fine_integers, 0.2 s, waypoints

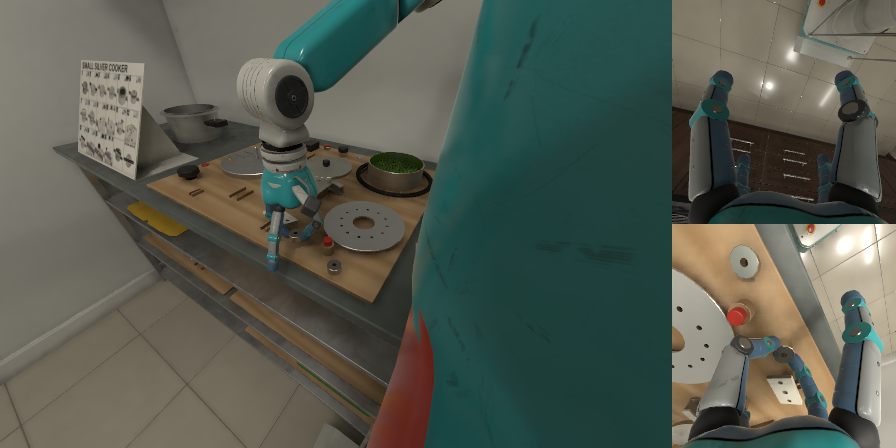R 331 -298 39, 0 0 -100, 97 23 0, 17, tips 0 -15 123, 78 0 121, 0 15 122, -85 0 118. L 299 298 169, 0 0 -100, -50 -87 0, 126, tips 0 73 123, 73 0 123, 0 -73 123, -73 0 123. Base. Head -60 38. Camera 119 -75 294, 39 -68 -62, -87 -50 0
33055,-29847,3928,-19487,-24617,-49,1682,0,-1513,12255,7782,0,12077,0,1509,12245,-8451,0,11785,29932,29755,16901,-30326,8113,10,12610,0,7271,12312,7278,0,12309,0,-7279,12308,-7277,0,12310,0,0,0,-10463,6624

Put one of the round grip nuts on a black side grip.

33167,-29934,5756,-19578,-24611,44,208,0,-55,11453,7482,0,12177,0,-637,10961,-8541,0,11737,29917,29754,16906,-30327,8113,10,12610,0,7274,12311,7281,0,12308,0,-7281,12308,-7279,0,12308,-11,0,6,-10435,6627
